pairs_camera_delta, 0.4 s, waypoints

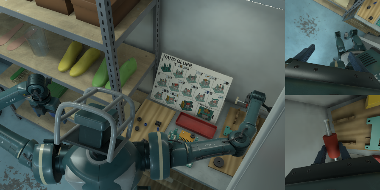R 588 56 1546, 24 20 95, -38 92 -10, 39. L -378 90 1199, 2 62 78, 95 23 -21, 110. Base. Camera 1421, -2 -62 -79

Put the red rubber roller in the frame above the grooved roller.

R: position x=-6 y=-11 z=-30 rotation rx=-4.1 ry=-1.8 rz=+1.6 grip=-9 | L: position x=+0 y=+0 z=+0 | base forward=+0 left=+0 turn_left=+0.0
